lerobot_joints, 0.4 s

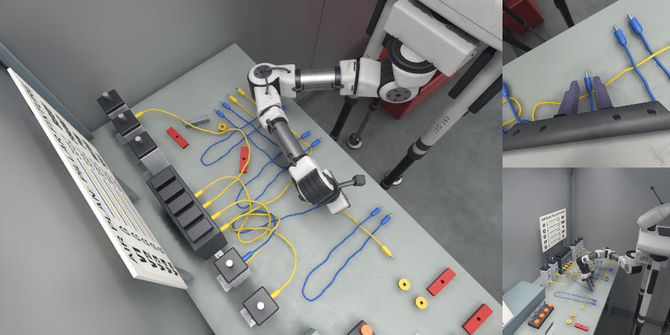R joints 51 82 -84 125 117 -98 -85, 520 110 930, -48 14 -87, 28 96 0, 26. Torso joints 633. Base. Camera 885 192 1846, -23 -32 -92, -76 64 -3
{"j1.pos": 50.6, "j2.pos": 81.6, "j3.pos": -83.9, "j4.pos": 125.0, "j5.pos": 116.9, "j6.pos": -98.3, "j7.pos": -85.0, "grip.pos": 23, "t1.pos": 632.5, "forward.pos": 0.0, "left.pos": 0.0, "turn_left.pos": 0.0}

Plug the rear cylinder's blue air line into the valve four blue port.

{"j1.pos": 51.6, "j2.pos": 79.4, "j3.pos": -88.2, "j4.pos": 125.0, "j5.pos": 112.6, "j6.pos": -96.6, "j7.pos": -86.7, "grip.pos": 0, "t1.pos": 634.6, "forward.pos": 0.0, "left.pos": 0.0, "turn_left.pos": 0.0}
